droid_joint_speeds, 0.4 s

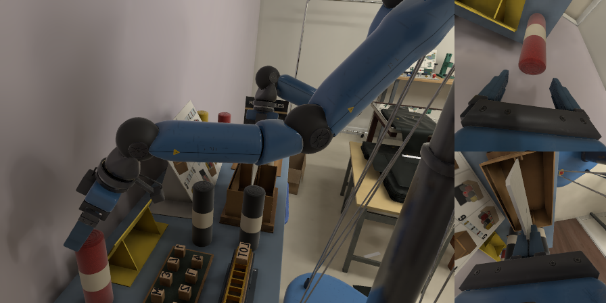R joints -30 8 104 18 -103 -58, 417 60 221, -2 34 -94, -100 -7 0, 6. L joints 30 34 61 7 -64 -13, 670 535 221, 50 17 -85, -32 95 0, 86. Torso joints 832. Camera 291 915 626, 23 -87 -44, -96 -28 6

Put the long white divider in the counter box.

[0.00, -0.02, -0.06, -0.01, 0.08, -0.03, 1.00, 0.00, 0.00, -0.01, 0.00, 0.00, 0.00, 0.09, 0.000]
